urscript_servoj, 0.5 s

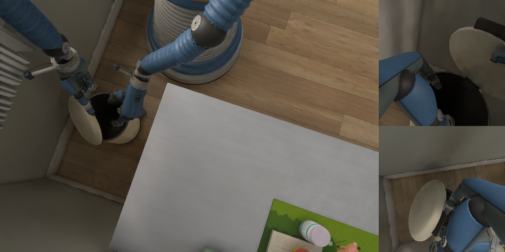R joints 107 6 4 104 -5 10 130, 650 -257 584, 56 52 -64, -36 -55 -76, 55, tips 26 19 198, 26 130 199, 11 70 119, -18 65 106. L joints 51 -17 34 43 2 46 16, 628 -220 370, 29 -65 -70, -88 -46 6, 55, tips 26 -19 198, 26 -130 200, 11 -70 120, -19 -65 106. Torso joints 190. Camera 723 198 1659, -11 -3 -99, -32 95 1
servoj([1.8685, 0.1053, 0.0611, 1.8065, -0.0813, 0.1770, 2.2675]) # right
rq_move(164) # right
set_thumb([0.026, 0.019, 0.198]) # right
set_index([0.026, 0.130, 0.199]) # right
set_middle([0.011, 0.070, 0.119]) # right
set_ring([-0.018, 0.065, 0.106]) # right
servoj([0.8886, -0.2957, 0.5879, 0.7437, 0.0423, 0.7949, 0.2780]) # left
rq_move(164) # left
set_thumb([0.026, -0.019, 0.198]) # left
set_index([0.026, -0.130, 0.200]) # left
set_middle([0.011, -0.070, 0.120]) # left
set_ring([-0.019, -0.065, 0.106]) # left
set_torso([0.190])

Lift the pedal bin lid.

set_index([0.026, 0.130, 0.200]) # right
servoj([1.0186, -0.1968, 0.5883, 1.1217, 0.0196, 0.9873, 0.3171]) # left
set_ring([-0.019, -0.065, 0.107]) # left
